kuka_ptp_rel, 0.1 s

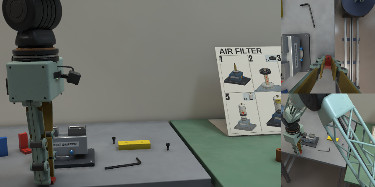R joints 34 49 98 0 34 -24, 698 -456 29, -1 0 -100, 17 98 0, 23. Torso joints 155. Camera 597 257 336, -15 -97 -20, -99 15 0

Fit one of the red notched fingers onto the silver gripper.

GRIP(0.0)
